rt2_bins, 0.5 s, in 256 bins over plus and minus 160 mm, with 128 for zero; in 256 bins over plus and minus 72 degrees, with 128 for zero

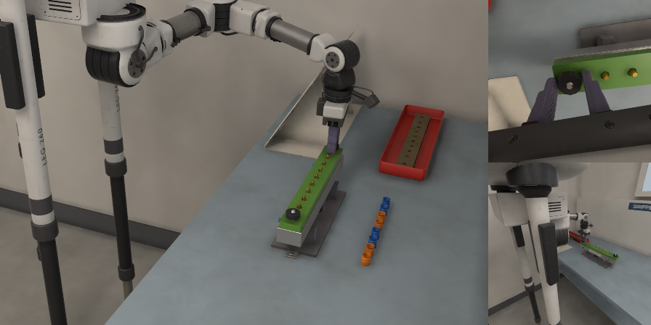R 679 239 116, 1 1 -100, 7 -100 0, 34. Base. Camera 921 -1127 797, -29 83 -47, 94 34 3

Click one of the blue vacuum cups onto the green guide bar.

0 147 122 154 128 128 154 177 128 128 128
